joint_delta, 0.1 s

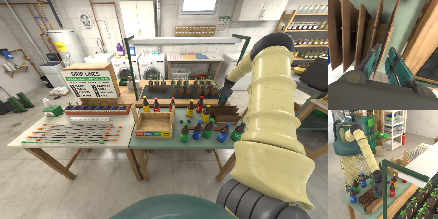R joints 133 43 -27 68 -7 -52 72, 640 -888 928, 0 0 -100, 89 -45 0, 22. Torso joints 656. Base. Camera 128 -54 1517, 70 -34 -63, -44 -90 -1

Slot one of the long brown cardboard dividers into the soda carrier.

R493505505490501496497500 B500500500
